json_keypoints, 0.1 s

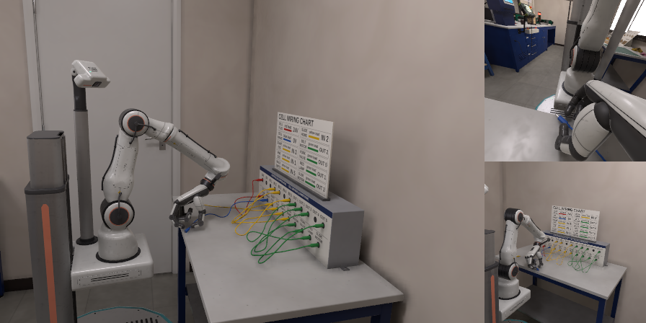R 327 -63 9, -10 -41 -91, -98 22 1, 9, tips 24 45 155, 25 88 157, 9 62 105, -14 57 93, -31 56 84. Base. Camera 16 -1390 573, 37 91 -20, 93 -37 4
{"arm": {"points": [338.8, -13.9, 117.3, 341.1, -66.6, 8.5, 312.9, -60.3, 8.7], "thumb": [24.0, 45.0, 155.0], "index": [24.7, 88.3, 157.0], "middle": [9.2, 62.1, 105.0], "ring": [-14.0, 57.5, 93.3], "little": [-30.6, 55.9, 84.3]}, "base": [0.0, 0.0, 0.000]}

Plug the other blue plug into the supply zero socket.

{"arm": {"points": [337.3, -16.1, 107.6, 340.0, -68.7, -1.2, 312.2, -62.6, -1.1], "thumb": [23.9, 45.0, 155.0], "index": [24.3, 88.3, 156.9], "middle": [9.2, 62.3, 104.3], "ring": [-14.0, 57.5, 92.7], "little": [-30.5, 56.0, 84.2]}}
